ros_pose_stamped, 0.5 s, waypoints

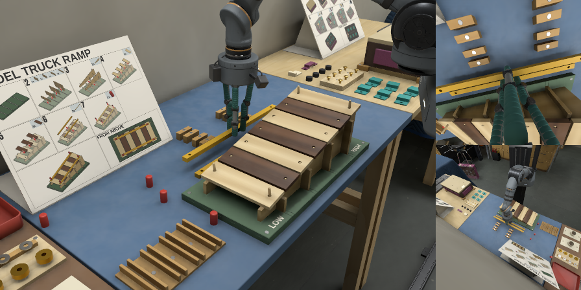R 577 -33 29, 1 0 -100, 17 -99 0, 24. Base. Camera 282 962 572, 28 -82 -50, -94 -33 0
pose: {position: {x: 0.5768, y: -0.0333, z: 0.0287}, orientation: {x: 0.996, y: 0.085, z: 0.003, w: 0.000}}
gripper: {position: 0.0243}
base: {forward: 0.0000, left: 0.0000, turn_left: 0.000}

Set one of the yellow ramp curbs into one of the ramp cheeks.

pose: {position: {x: 0.5374, y: 0.0084, z: 0.0997}, orientation: {x: 0.995, y: 0.085, z: -0.019, w: 0.040}}
gripper: {position: 0.0003}
